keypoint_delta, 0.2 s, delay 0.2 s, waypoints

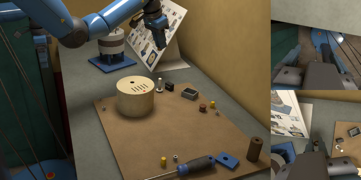R 100 406 1041, 26 95 16, 55 -1 -83, 18. L -404 502 1102, 0 100 0, 28 0 -96, 94. Base. Camera 1406, 0 51 86, 100 1 0

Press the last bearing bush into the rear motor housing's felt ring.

R413450566494500500494500516 L500501500 B500500500
